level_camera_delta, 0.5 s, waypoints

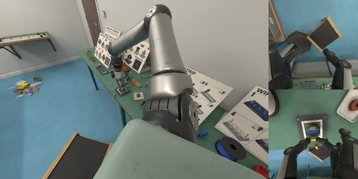R -111 523 597, 1 100 -2, 60 -3 -80, 13, tips 0 -16 145, 23 78 145, 0 14 147, -23 78 145. L -424 375 -33, 0 100 0, -47 0 88, 57, tips 0 38 145, 23 -102 130, 0 -36 146, -23 -99 133. Base. Head -63 43. Camera 588, 0 69 73, 100 0 0

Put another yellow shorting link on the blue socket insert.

R500504500500498500487t500510496i500500500m500483493r500500500 L500500500500500500501t500501500i500500500m500500500r500496496 B500500500
